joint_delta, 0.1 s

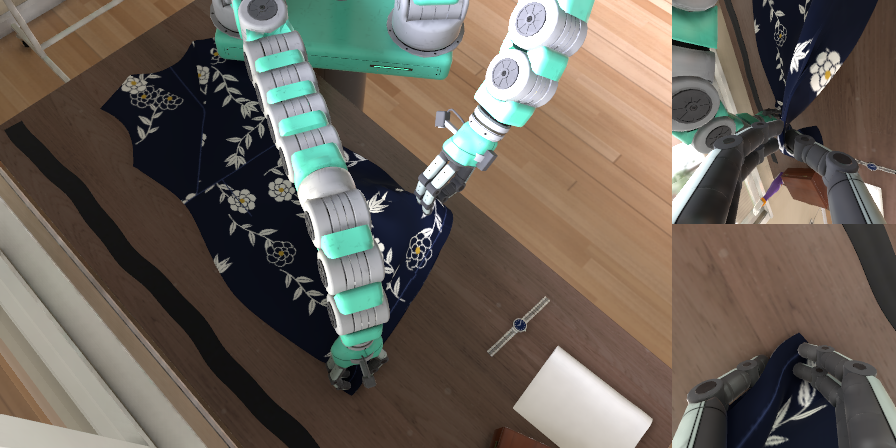R joints -22 31 -1 -3 -3 28 90, 867 130 779, 27 6 -96, 41 -91 5, 28, tips 0 -25 145, 12 23 147, -12 17 145. L joints 10 3 11 27 17 13 -84, 619 218 1047, 47 -40 -79, -42 68 -60, 0, tips 0 8 146, 12 -6 147, -12 -12 148. Camera 1065 95 1878, -42 -3 -91, -11 99 2

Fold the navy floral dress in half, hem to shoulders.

R503498501504503496497493t500505500i500495500m500499501 L499500500501500498500499t500474484i500519491m500523488
